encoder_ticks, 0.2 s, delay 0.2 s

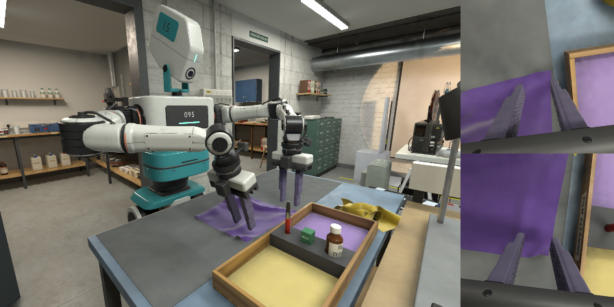R joints 86 35 -90 86 -79 72 -42, 519 -95 51, 0 35 -94, 100 0 0, 42. L joints 97 24 -104 78 99 -80 -38, 538 127 49, 0 0 -100, 100 -1 0, 42. Torso joints 359. Base. Camera 892 -532 364, -68 70 -20, 72 70 -1
3030,2451,1024,3027,1146,2869,1574,42,3154,2319,861,2933,3171,1134,1616,42,359,0,0,2048

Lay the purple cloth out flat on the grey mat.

3054,2404,987,3016,1103,2912,1622,42,3141,2320,858,2933,3161,1145,1617,42,359,0,0,2048
